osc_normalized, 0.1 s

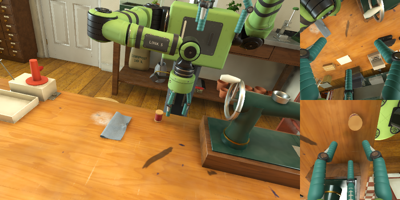R 360 -43 75, 1 0 -100, -88 -47 0, 60. L 477 -14 392, 0 0 -100, 0 100 0, 102. Camera 954 -86 472, -84 -7 -53, -17 98 13

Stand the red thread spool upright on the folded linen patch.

[-0.010, -0.029, -0.055, 0.002, -0.003, 0.000, 0.00, 0.000, 0.000, 0.000, 0.000, 0.000, 0.000, -1.00]
